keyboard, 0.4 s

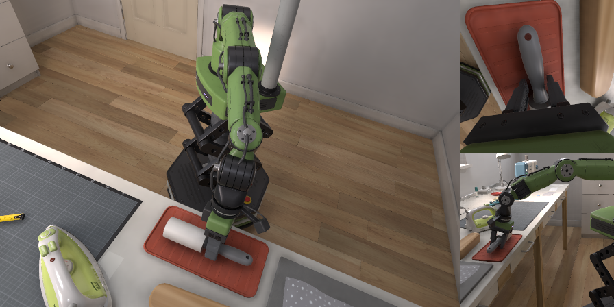R 38 647 284, -11 95 -29, -34 -31 -89, 39. Camera 1432, 9 74 67, 99 -12 0

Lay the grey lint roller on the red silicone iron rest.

> d4 r37 w11
